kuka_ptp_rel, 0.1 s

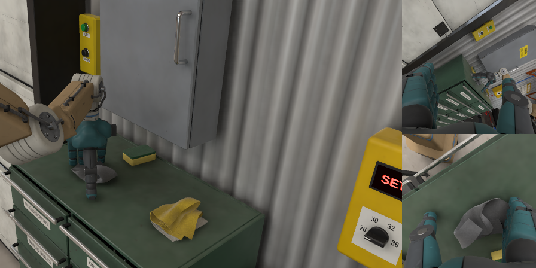R joints 31 29 61 27 -95 -20, 566 -439 24, -1 0 -100, 96 27 -1, 156, tips 0 -95 181, 43 102 180, 14 102 180, -14 102 180, -43 103 180. L joints 32 17 34 114 -74 36, 646 133 100, 42 -91 -3, -44 -23 87, 156, tips 0 96 180, 43 -93 184, 14 -93 184, -14 -93 184, -43 -93 184. Torso joints 740. Camera -474 -667 634, 91 -8 -40, -4 -99 9

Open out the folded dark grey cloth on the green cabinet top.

R: SET_thumb({thumb_x 0.0, thumb_y 1.0, thumb_z 0.2})
R: SET_ring({ring_x 0.0, ring_y -2.4, ring_z 0.5})
R: SET_little({little_x 0.0, little_y -1.3, little_z 0.5})
L: PTP_REL {A1 -0.02, A2 0.00, A3 0.05, A4 -0.01, A5 0.01, A6 0.02}
